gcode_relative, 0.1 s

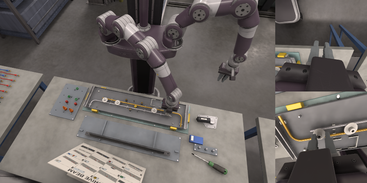R 395 208 77, 0 0 -100, -12 -99 0, 23. L 165 534 162, 0 -1 -100, 27 96 -1, 16. Base. Camera 805 87 1015, -49 -8 -87, -12 99 -2

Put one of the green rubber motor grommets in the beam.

T1 G91 G1 X-1.5 Y-21.0 Z2.7 A-0.1 B0.1 C-1.8 S22.8
T2 G91 G1 X0.0 Y0.0 Z0.0 A0.0 B0.0 C0.0 S15.1
